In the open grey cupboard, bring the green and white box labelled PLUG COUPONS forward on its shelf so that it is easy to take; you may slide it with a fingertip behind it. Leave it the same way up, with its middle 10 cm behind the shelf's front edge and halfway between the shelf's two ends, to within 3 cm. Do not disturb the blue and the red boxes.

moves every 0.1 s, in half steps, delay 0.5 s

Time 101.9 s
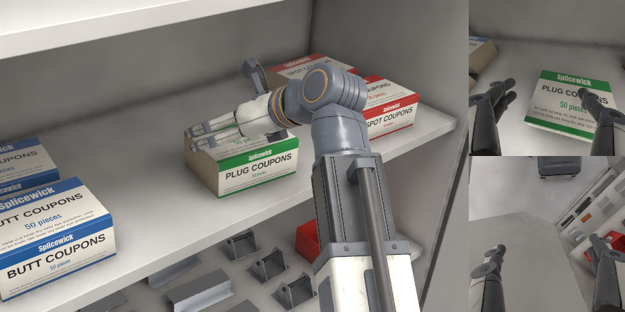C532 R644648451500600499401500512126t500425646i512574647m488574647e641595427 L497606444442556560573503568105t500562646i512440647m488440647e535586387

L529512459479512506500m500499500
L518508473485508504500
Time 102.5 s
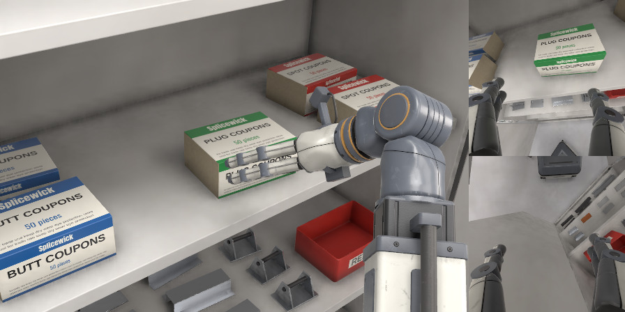C532 R644648451500600499401500512126t500425646i512574647m488574647e641595427 L516609419444564553581529550126t500575646i512426646m488427646e548586368

hold
hold
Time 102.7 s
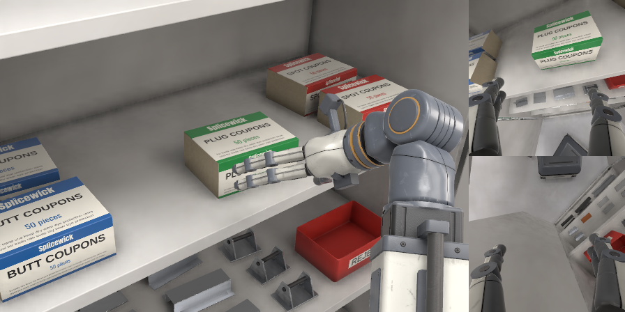C532 R644648451500600499401500512126t500425646i512574647m488574647e641595427 L519610416445566551582533546126t500576646i512426646m488426646e550586367

hold
hold
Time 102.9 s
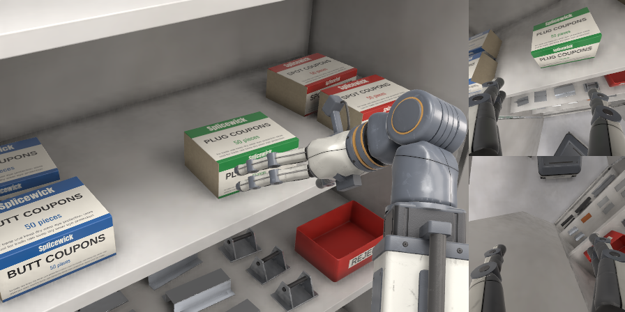C532 R644648451500600499401500512126t500425646i512574647m488574647e641595427 L519610416445566551583534545126t500576646i512426646m488426646e550586367

L499500498
hold
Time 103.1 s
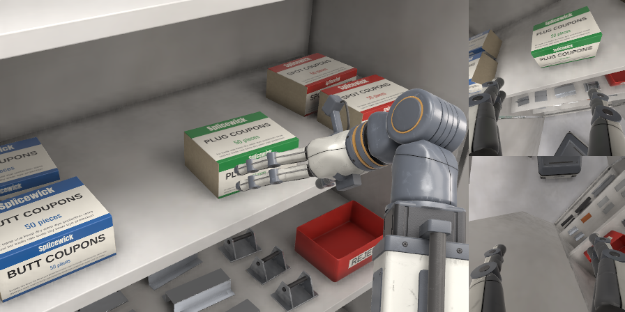C532 R644648451500600499401500512126t500425646i512574647m488574647e641595427 L519611416445567550582534545126t500576646i512426646m488426646e550586367

hold
hold
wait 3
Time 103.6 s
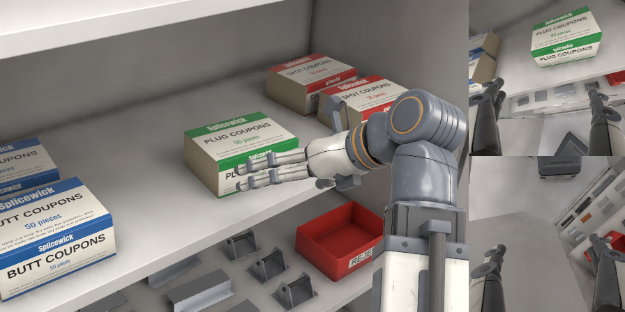C532 R644648451500600499401500512126t500425646i512574647m488574647e641595427 L519611416445567550582534545126t500576646i512426646m488426646e550586367

hold
hold
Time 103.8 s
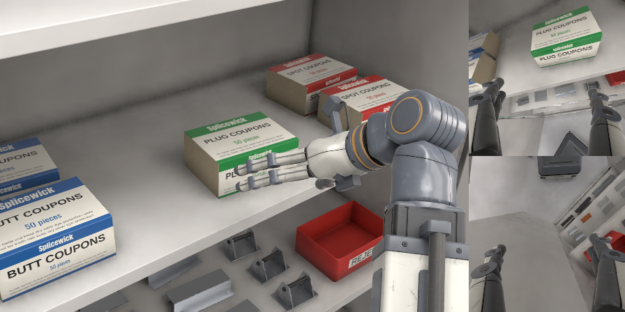C532 R644648451500600499401500512126t500425646i512574647m488574647e641595427 L519611416445567550582534545126t500576646i512426646m488426646e550586367

hold
hold
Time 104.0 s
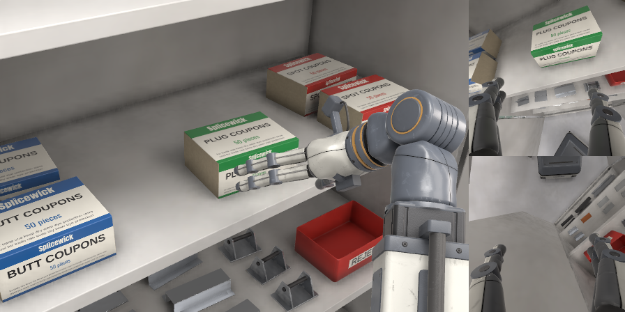C532 R644648451500600499401500512126t500425646i512574647m488574647e641595427 L519611416445567550582534545126t500576646i512426646m488426646e550586367

hold
hold
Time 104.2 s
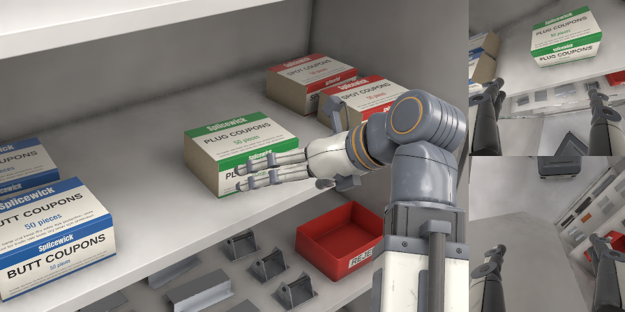C532 R644648451500600499401500512126t500425646i512574647m488574647e641595427 L519611416445567550582534545126t500576646i512426646m488426646e550586367

hold
hold
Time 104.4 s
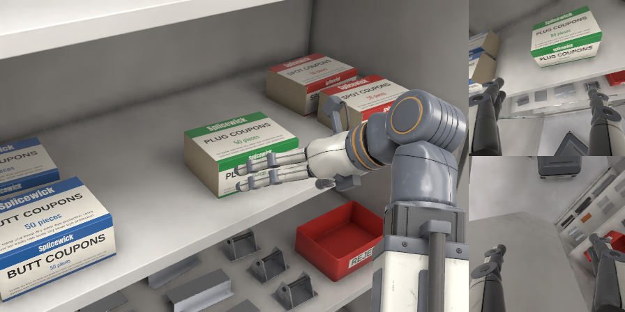C532 R644648451500600499401500512126t500425646i512574647m488574647e641595427 L519611416445567550582534545126t500576646i512426646m488426646e550586367

done
